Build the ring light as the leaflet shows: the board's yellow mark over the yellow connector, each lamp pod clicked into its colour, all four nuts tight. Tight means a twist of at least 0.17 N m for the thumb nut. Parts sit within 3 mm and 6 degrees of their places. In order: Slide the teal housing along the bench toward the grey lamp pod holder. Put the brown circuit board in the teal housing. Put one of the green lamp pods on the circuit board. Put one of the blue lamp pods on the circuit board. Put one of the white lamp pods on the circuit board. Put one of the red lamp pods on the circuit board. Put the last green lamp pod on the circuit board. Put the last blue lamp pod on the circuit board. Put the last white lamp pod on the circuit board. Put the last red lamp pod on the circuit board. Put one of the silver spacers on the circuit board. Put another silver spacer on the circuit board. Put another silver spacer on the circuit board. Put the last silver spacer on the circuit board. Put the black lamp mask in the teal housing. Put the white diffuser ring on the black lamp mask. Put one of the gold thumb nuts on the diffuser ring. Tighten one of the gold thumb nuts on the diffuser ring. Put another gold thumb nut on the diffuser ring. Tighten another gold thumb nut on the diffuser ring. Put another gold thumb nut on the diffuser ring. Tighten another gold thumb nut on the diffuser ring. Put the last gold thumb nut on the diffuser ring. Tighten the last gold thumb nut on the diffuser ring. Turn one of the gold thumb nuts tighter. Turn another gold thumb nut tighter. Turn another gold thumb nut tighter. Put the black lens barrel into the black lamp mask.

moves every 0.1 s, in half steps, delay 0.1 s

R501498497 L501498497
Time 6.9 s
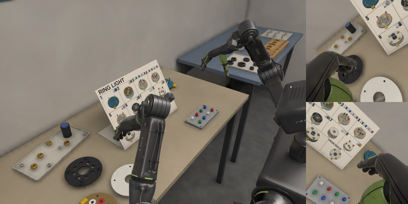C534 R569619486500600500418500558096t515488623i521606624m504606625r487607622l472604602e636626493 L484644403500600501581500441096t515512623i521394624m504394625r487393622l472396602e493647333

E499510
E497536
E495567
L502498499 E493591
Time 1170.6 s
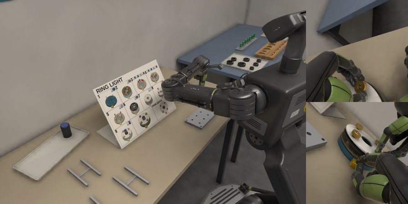C534 R593694543470595512412468536000t533578594i529609621m505540564r490538559l478538555e704648547 L574678559501600500479500402015t516468624i524437625m505439625r490458556l478459551e521635475

L501496498500516500500
L501496498501516498500
L501496498501516498500
Ri500488504 L501496498500516500500
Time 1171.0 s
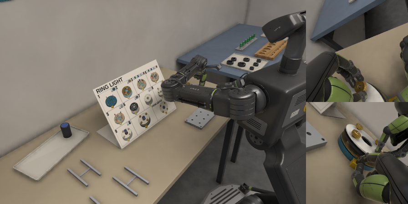C534 R593694543470595512412468536000t533578594i529610621m505540564r490538559l478538555e704648547 L574678559501600500468500405014t517468624i523437625m504440624r490458556l478458551e521635474

L501498498500516500500t499465482i498521491
L501498498500516500500
L501496498500516500500
L501496498500516500500
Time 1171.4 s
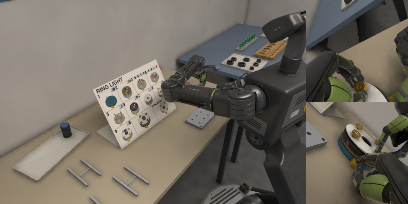C534 R593694543470595513412468536000t533578594i529610621m505540564r490538559l478538555e704648547 L574678559501600500457500410014t518468623i524438625m504440624r490458556l478458551e521635474

L500496500500516500500
L501496498501516498500t496465482m501516492
L501496498503514499500e500496500
L501496498502510501500
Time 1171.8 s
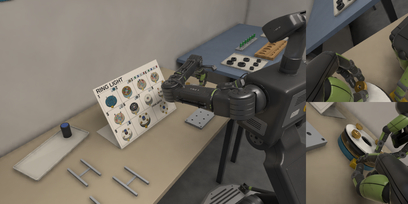C534 R593694543470595513412468536000t533578594i529610621m505540564r490538559l478538555e704648547 L574678559501600500447501415013t520467623i524438625m504441624r490458556l478458551e521636475

L500496500500506500500
L500496500500506500500t494465482m502515492
Ri500488503 L500496500500506500500
L500496500500506500500
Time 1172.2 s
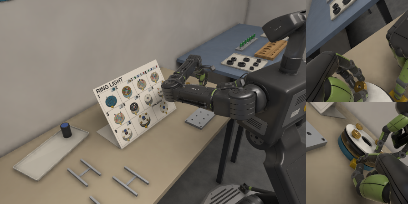C534 R593694543470595513412468536000t533578594i529610621m505540564r490538559l478538555e704648547 L574678559501600500442501419013t519467623i525439625m503441624r490458556l478458551e522635475

L500496500500510500500t493465482
L498496499500514500500
L500496500500512500500t492465482
L500496500500508500500
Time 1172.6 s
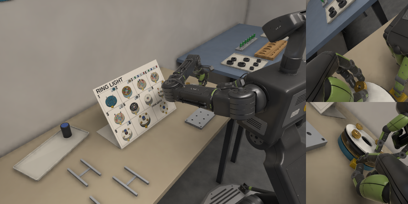C534 R593694543470595513412468536000t533578594i529610621m505540564r490538559l478538555e704648547 L574678559501600500437501423013t520467623i525438625m504441624r490458556l478458551e522636475

L499498497500500500500t491465482
hold
Lt490466482
hold
